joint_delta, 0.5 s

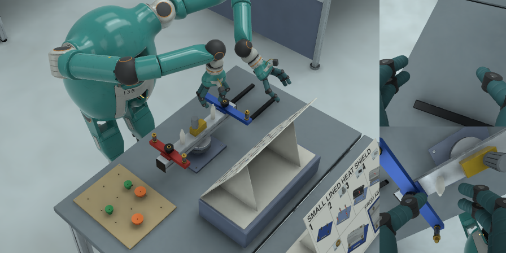R joints 121 17 -81 59 -69 94 -2, 475 104 214, -2 -2 -100, -35 -94 3, 41, tips 0 -30 145, 12 28 147, -12 28 146. L joints 67 92 -69 119 -143 59 -3, 541 430 99, 70 26 -67, 35 -94 -1, 90, tips 0 54 146, 12 -53 147, -12 -53 146. Torso joints 469. Base. Camera 1474 -882 1560, -52 45 -73, 68 74 -3

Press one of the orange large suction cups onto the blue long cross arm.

R490737509870370335629513t500494500i500506500m500507500 L500500500500500500500501t500500500i500500500m500500501 B500500500
